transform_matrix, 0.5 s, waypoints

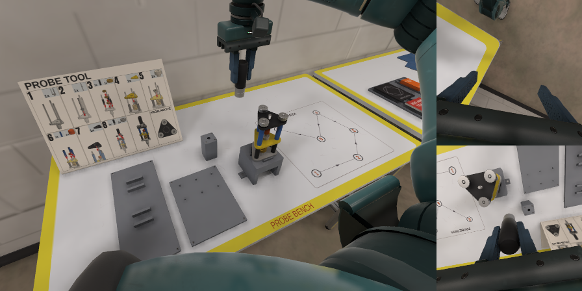R 509 -295 1116, 1 0 -100, 1 100 0, 28. L 278 360 967, 0 -1 -100, -29 96 -1, 110. Base. Head -26 46. Camera 102 -35 1357, 63 -30 -72, -43 -90 0
right matrix: -1.000 0.009 0.008 0.509 0.009 1.000 -0.004 -0.295 -0.008 -0.003 -1.000 1.116; gripper: 0.028
left matrix: -0.957 -0.290 0.000 0.278 -0.290 0.957 -0.006 0.360 0.002 -0.006 -1.000 0.967; gripper: 0.110
base: 0.000 0.000 0.000
head: -0.450 0.798

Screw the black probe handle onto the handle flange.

right matrix: -1.000 0.009 0.002 0.435 0.009 1.000 -0.003 -0.344 -0.002 -0.003 -1.000 1.111; gripper: 0.001
left matrix: -0.957 -0.290 0.000 0.278 -0.290 0.957 -0.005 0.361 0.001 -0.005 -1.000 0.967
